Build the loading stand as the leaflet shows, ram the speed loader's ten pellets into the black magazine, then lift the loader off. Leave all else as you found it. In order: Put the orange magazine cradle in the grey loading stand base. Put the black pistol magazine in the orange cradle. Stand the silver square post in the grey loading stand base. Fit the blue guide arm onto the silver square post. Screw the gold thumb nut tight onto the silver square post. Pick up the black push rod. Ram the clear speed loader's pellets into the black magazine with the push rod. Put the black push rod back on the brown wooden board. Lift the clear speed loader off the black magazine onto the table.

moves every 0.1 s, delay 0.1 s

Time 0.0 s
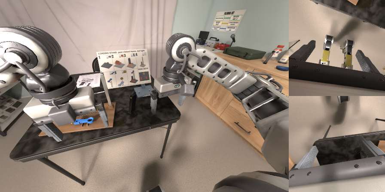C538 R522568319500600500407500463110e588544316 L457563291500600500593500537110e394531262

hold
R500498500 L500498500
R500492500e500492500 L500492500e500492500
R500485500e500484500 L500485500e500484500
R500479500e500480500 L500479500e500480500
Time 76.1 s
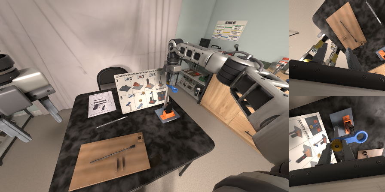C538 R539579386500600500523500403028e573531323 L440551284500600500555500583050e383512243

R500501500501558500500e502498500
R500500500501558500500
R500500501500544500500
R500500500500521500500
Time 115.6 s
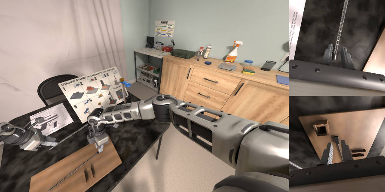C538 R440632309482597482571500430023e519561313 L373633318524592530577501436023e382552241

R501455501 L499454498
R500460499 L501457501
R499472499 L502469502
R499485499 L502483502
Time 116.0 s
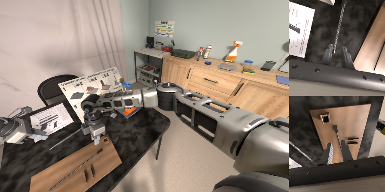C538 R440613309482597483571501430023e521552318 L373615317524592530577501436023e377541235

R499495499 L501494501
hold
L500500500
hold
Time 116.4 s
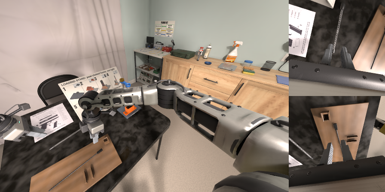C538 R440611309482597482571500430023e521550318 L373612317524592530577501436023e377539234

R500500500
hold
hold
hold
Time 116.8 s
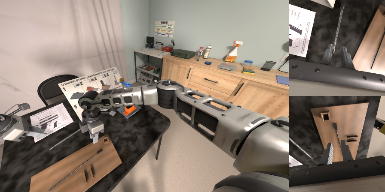C538 R440611309482597482572500430023e521550318 L373612317524592530577501436023e377539234

hold
hold
hold
hold
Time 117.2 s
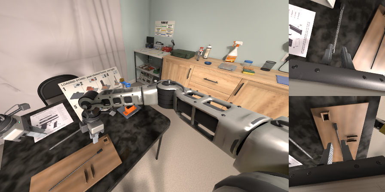C538 R440611309482597482572500430023e521550318 L373612317524592530577501436023e377539234

done
